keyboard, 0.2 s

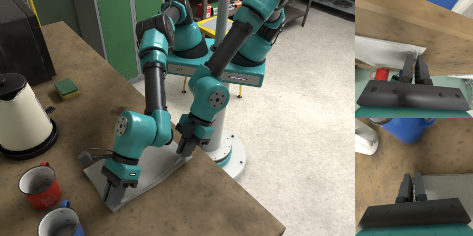R -165 644 396, -31 73 -60, -64 30 70, 8. L 23 647 558, -39 84 -38, 69 -1 -73, 9. Camera 679, 0 68 74, 100 0 0

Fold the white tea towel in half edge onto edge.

R> d1 s1 z12 L> f1 s1 z11
